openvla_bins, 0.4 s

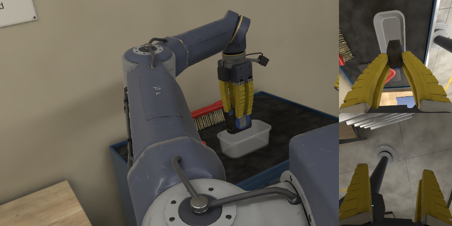R 397 -48 696, 14 91 39, 98 -19 9, 110. L 197 -4 1069, 13 90 40, 48 30 -83, 29. Camera 1541, -14 -91 -39

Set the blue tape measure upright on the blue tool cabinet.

128 128 128 128 128 128 255 86 159 79 128 128 128 34
